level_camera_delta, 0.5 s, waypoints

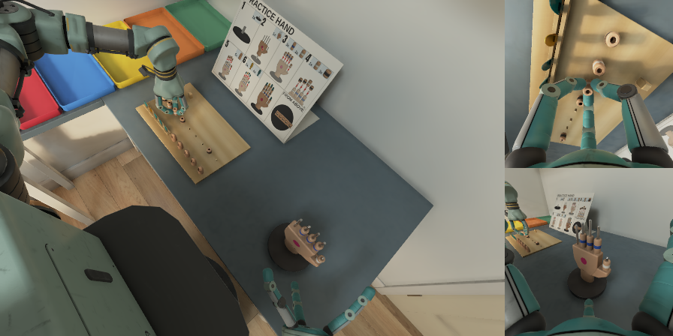R 178 526 34, 16 0 99, 86 50 -14, 142, tips 0 -109 127, 96 55 129, -96 55 129. L -188 657 556, -1 100 0, -5 0 100, 11, tips 0 12 146, 12 -6 146, -13 -8 147. Base. Camera 690, 10 88 46, 99 -11 0

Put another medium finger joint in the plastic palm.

R500500500t500500500i500500500m500500500 L505421490500500500489t500493497i491503496m511507494 B500500500
